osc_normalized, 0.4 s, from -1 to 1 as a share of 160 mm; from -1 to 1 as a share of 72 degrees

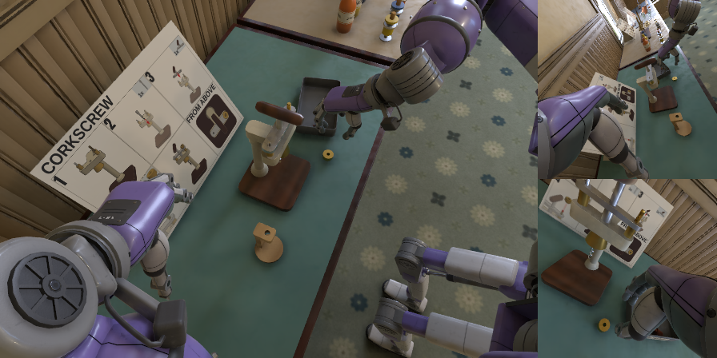R 469 -114 118, 0 0 -100, 100 0 0, 39, tips 15 20 124, 24 74 125, 7 74 125, -10 40 66. L 545 290 328, 0 0 -100, -46 89 0, 96, tips 15 12 123, 24 -105 124, 6 -106 125, -10 -40 66. Camera 375 330 702, 25 -40 -88, -87 -48 -3

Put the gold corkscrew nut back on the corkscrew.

[0.003, -0.005, -0.310, -0.002, 0.003, -0.002, 0.18, 0.000, 0.000, 0.000, 0.000, 0.000, 0.000, 0.000, 0.000, 0.000, 0.000, 0.000, 0.000, 0.000, 0.000, 0.000, 0.000, 0.000, 0.000, -1.00, 0.000, 0.000, 0.000, 0.000, 0.000, 0.000, 0.000, 0.000, 0.000, 0.000, 0.000, 0.000]
